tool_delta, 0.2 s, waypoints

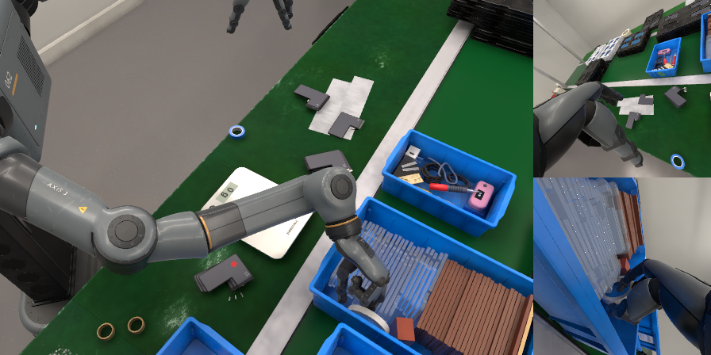R 162 747 274, -26 78 -57, 87 -7 -49, 13, tips 25 24 124, 25 68 125, 6 40 65, -13 38 59. L -15 499 780, 0 100 0, -98 0 -21, 96, tips 17 13 122, 29 -106 123, 6 -107 125, -18 -107 121. Camera 811, 0 80 60, 100 0 0

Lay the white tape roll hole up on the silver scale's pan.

R497499508500500500499t500500500i500500500m500500500r500500500 L500500500
